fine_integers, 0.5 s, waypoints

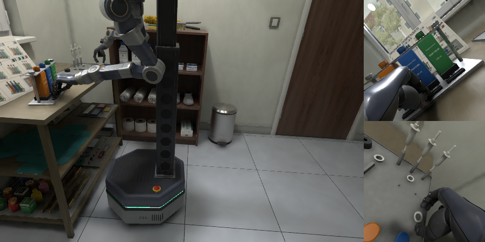R 430 -644 802, 0 0 -100, 97 -26 0, 39, tips 15 20 124, 23 74 125, 6 74 125, -10 40 66, -21 39 59. L 438 51 790, 58 -2 -82, -82 2 -58, 0, tips 12 -48 121, 21 -49 125, 4 -53 127, -12 -47 121, -28 -49 110. Base. Camera -144 1173 1199, -5 -89 -45, -100 3 5
42985,-64397,80156,24927,19090,-24,3899,1538,1968,12403,2325,7351,12500,634,7383,12522,-967,4017,6604,-2150,3890,5941,43839,5093,78979,-18515,18988,-6060,0,1169,-4845,12145,2120,-4862,12511,363,-5291,12703,-1233,-4672,12073,-2804,-4925,10954,0,0,0

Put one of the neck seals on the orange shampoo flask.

43071,-64346,78487,24912,19075,-32,3808,1547,1976,12405,2332,7306,12575,569,7289,12429,-971,4051,6562,-2103,3923,5947,43766,5079,78638,-18551,19032,-6007,0,1554,-4708,12235,2094,-4344,12374,400,-4693,12419,-1233,-4668,12172,-2795,-4921,10954,-5,-6,0
